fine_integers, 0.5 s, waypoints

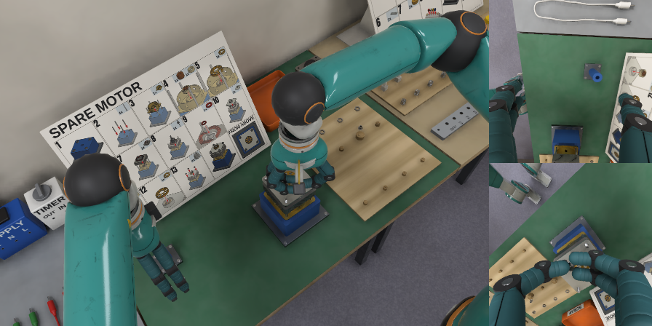R 488 -33 158, -1 -1 -100, 77 64 -1, 1, tips 0 -10 129, 12 6 130, -12 9 132. L 596 225 172, 0 0 -100, 97 -25 -1, 126, tips 0 76 146, 12 -74 147, -12 -74 147. Base. Camera 277 262 778, 44 -36 -82, -75 -65 -11
48795,-3286,15821,-13305,-28379,183,63,0,-1001,12936,1152,648,12971,-1152,895,13162,59622,22491,17179,-24824,-19186,48,12610,0,7569,14585,1151,-7408,14660,-1152,-7394,14664,0,0,0

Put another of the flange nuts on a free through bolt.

49863,-165,14431,-12546,-28824,8,24,0,-732,12788,1152,711,12947,-1152,504,12954,59591,22495,17162,-24831,-19191,51,12577,0,7558,14590,1152,-7399,14667,-1152,-7385,14672,1,-1,-1
